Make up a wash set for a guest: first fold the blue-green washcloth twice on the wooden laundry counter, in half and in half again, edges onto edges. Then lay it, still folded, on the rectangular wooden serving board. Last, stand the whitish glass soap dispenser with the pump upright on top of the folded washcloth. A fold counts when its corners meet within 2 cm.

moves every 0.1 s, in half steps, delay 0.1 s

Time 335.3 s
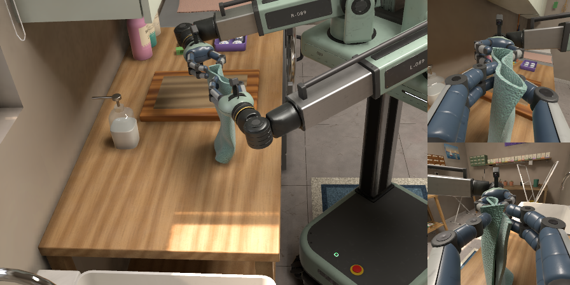C538 R483695575533496406406499467020t500481645i512518647m488518646e489692633 L489697561464500593593501536003t500512646i512493648m488492647e535694515

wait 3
R503500501502500499500t500498500i500501500m500502500
R503500505t500486500i500513500m500514500
R501500511t500481500i500519500m500519500
R502502512502500499500i500516500
R501502511
R502502508
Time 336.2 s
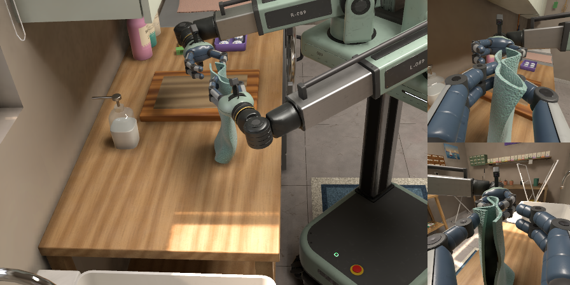C538 R483695577533497406406500467054t500463645i512535647m488535647e489692634 L489697561464500593593501536003t500512646i512493648m488492647e535694515

R502500508
hold
R503500505
R504502502
hold
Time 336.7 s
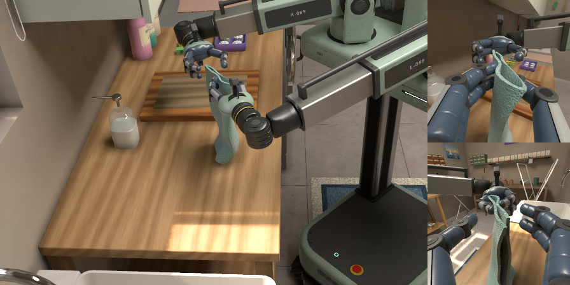C538 R483695578533497406406501467058t500462645i512537647m488537646e489692635 L489697561464500593593501536003t500512646i512493648m488492647e535694515

hold
hold
hold
hold
hold
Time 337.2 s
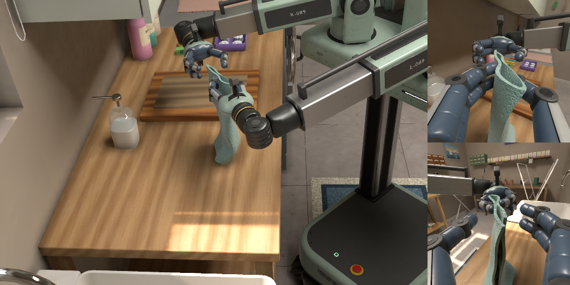C538 R483695578533497406406501467058t500462645i512537647m488537646e489692635 L489697561464500593593501536003t500512646i512493648m488492647e535694515

hold
hold
hold
hold
hold
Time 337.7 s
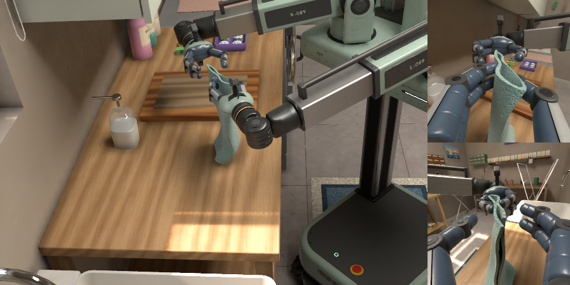C538 R483695578533497406406501467058t500462645i512537647m488537646e489692635 L489697561464500593593501536003t500512646i512493648m488492647e535694515

hold
hold
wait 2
R503506498t500505500i500495500m500495500
R505510497498500501500
R504512495t500505500i500495500m500495500
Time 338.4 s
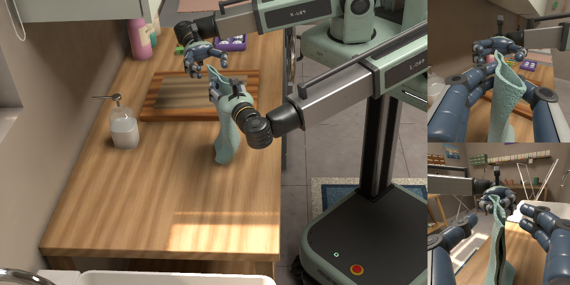C538 R483696578533497406406500467051t500465645i512534647m488534646e489693635 L489697561464500593593501536003t500512646i512493648m488492647e535694515

R506512494t500505500i500495500m500495500
R503510494t500505500i500495500m500495500
R504510495t500505500i500495500m500495500
R504508495t500505500i500495500m500495500
Rt500505500i500495500m500495500
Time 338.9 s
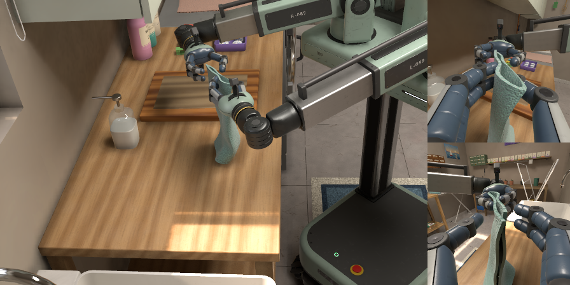C538 R483698577533497406406500467039t500472645i512528647m488528647e489695634 L489697561464500593593501536003t500512646i512493648m488492647e535694515

Rt500505500i500495500m500495500
Rt500505500i500495500m500495500
Rt500505500i500495500m500495500
Rt500505500i500495500m500495500
Rt500505500i500495500m500495500
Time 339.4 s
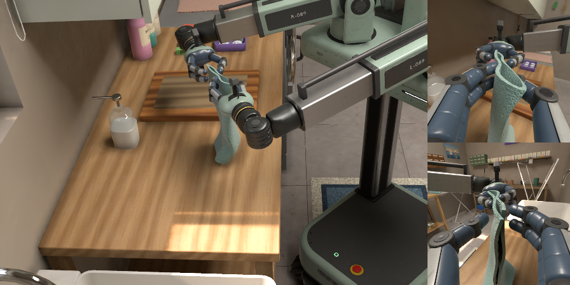C538 R483698577533497406406500467024t500479645i512520647m488520646e489695634 L489697561464500593593501536003t500512646i512493648m488492647e535694515

Rt500505500i500495500m500495500
Rt500505500i500495500m500495500
Rt500505500i500495500m500495500
Rt500505500i500495500m500495500
Rt500505500i500495500m500495500
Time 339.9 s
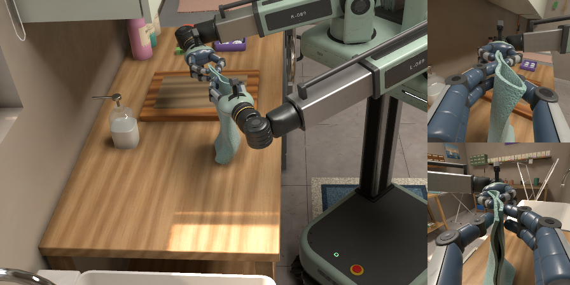C538 R483698577533497406406500467009t500487645i512513647m488513647e489695634 L489697561464500593593501536003t500512646i512493648m488492647e535694515

Rt500505500i500494500m500495500
Rt500505500i500494500m500494500
Ri500493499m500493499
Rt500502499i500491499m500492499
Ri500491498m500492498
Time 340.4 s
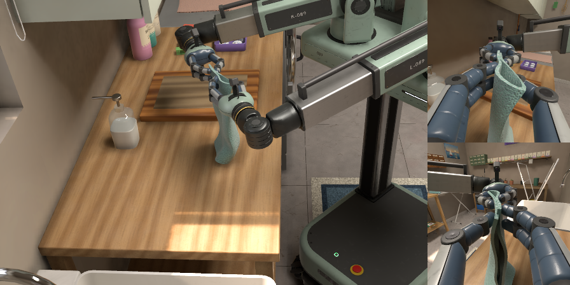C538 R483698577533497406406500467004t500488647i512510648m488510648e489695634 L489697561464500593593501536003t500512646i512493648m488492647e535694515

Ri500496498m500491498
Rt500508497i500494497m500495498
Rt500512496i500491496m500493497
Rt500514494i500489495m500491495
Rt500514494
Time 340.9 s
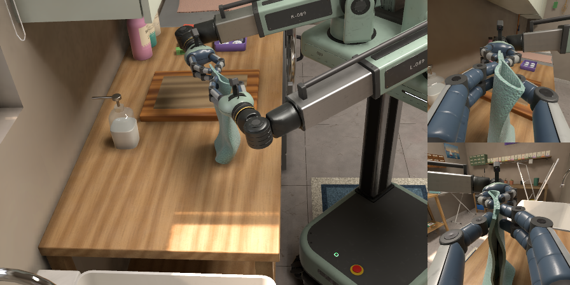C538 R483698577533497406406500467003t500487647i512508648m488507648e489695634 L489697561464500593593501536003t500512646i512493648m488492647e535694515

Ri500489495
hold
hold
hold
R501492497 L501492497502498499500
R500484496 L500486496
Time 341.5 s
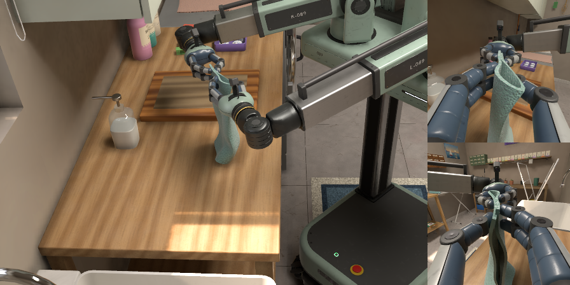C538 R483698577533497406406500467003t500488647i512508648m488508648e489695634 L489697561463500593593500537003t500512646i512493648m488492647e535693515

R496478493 L499482494
R495478491 L498484492
R491482489 L494486490
R490486487 L490488487
R487490485 L488490486
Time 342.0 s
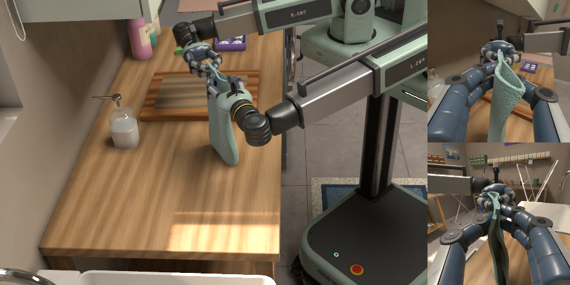C538 R481694575533497406406500467003t500488647i512508648m488508648e487692633 L487694559463500593593500537003t500512646i512493648m488492647e534691513

R484490484 L485490486
R486492487 L488492486
R490494490 L489494488
R496498493
hold
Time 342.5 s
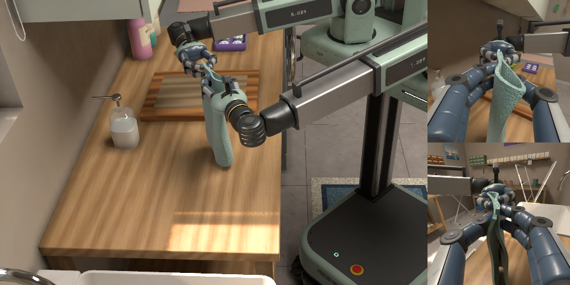C538 R478692572533497406406500467003t500488647i512508648m488508648e484690631 L484692557463500593593500537003t500512646i512493648m488492647e531690511

hold
hold
hold
hold
hold
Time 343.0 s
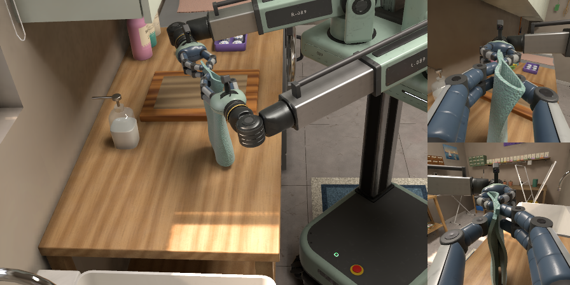C538 R478692572533497406406500467003t500488647i512508648m488508648e484690630 L484692557463500593593500537003t500512646i512493648m488492647e531690511

hold
hold
hold
hold
R508506502501500502500 L510506501
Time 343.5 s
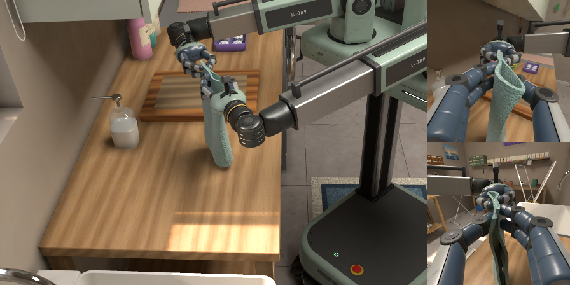C538 R478692572533497406406500467003t500488647i512508648m488508648e484690630 L484692557463500593593500537003t500512646i512493648m488492647e531690511

R515510505499500503500 L515512503498502501500
R523514508 L522516506
R526516508499500505500 L526518508498500504500
R529516511499500505500 L529518511499500505500
R532516512499500507500 L532518512497502506500
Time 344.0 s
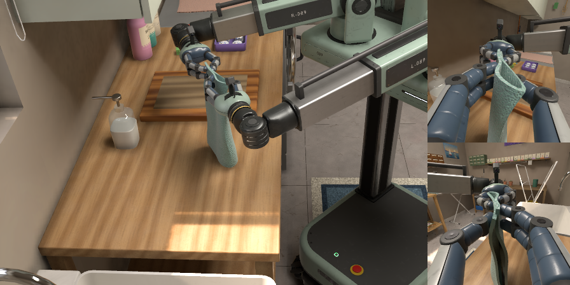C538 R481695574533497406406498467003t500488647i512508648m488508648e488692632 L488695558463500593593502537003t500512646i512493648m488492647e534692512

R535518512498500508500 L535518512498504508500
R539520512498498508500 L539520512496504509500
R542524513496498509500 L542524513496502509500
R543528515496500509500 L542528513496502509500
R543534515498500508500 L545534514498500508500
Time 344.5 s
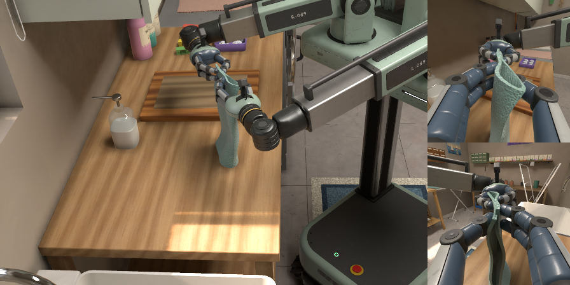C538 R489699576533497406406491467002t500488647i512508648m488507648e495696634 L495699561465500594593508535003t500512646i512493648m488492647e540695515

R546540515498500508500 L546538515498500508500
R546544515498500508500 L546544515497502506500
R547548517498500508500 L546548515497502506500
R546550515499502505500 L545550514499504505500
R543552515500502504500 L543552515
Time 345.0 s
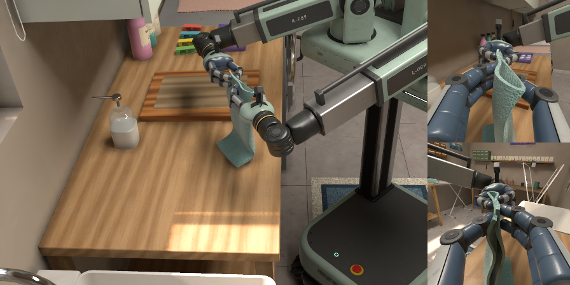C538 R498708580533497406406486468002t500488647i512508648m488507648e503703637 L504708564466500594593514534003t500512646i512493648m488492647e548703518

R542554513501504502500 L542552513
R540552514 L540552514499502498500
R536548511501502497500 L536548511
R531544510502502496500 L531544510500500496500
R526536508503500494500 L526538508501500495500
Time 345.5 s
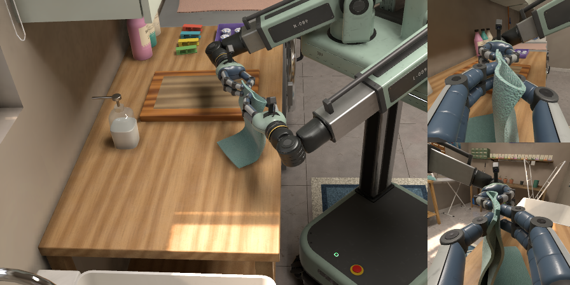C538 R505719582531497405406487470002t500488647i512508648m488508648e511711639 L512719567467500594594513533003t500512646i512493648m488492647e555711520

R519528505503500494500 L519528505501500495500
L514518504
R507508501
hold
hold
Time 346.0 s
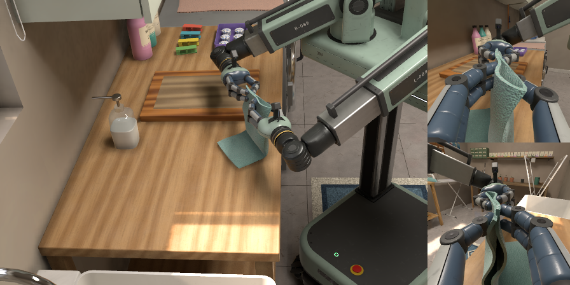C538 R507723583530497405405490470002t500488647i512508648m488508648e513713640 L514722568467500594594510533003t500512646i512493648m488492647e557714521

R503502501
L502500499
hold
R502502499501500495500 L500502500503500494500
R499504498506500483500 L497502499508500482500
R495506496509500472500 L494506497511500471500
R493508495511500466500 L493508495512500465500
R493510495511498464500 L493512495513498463500
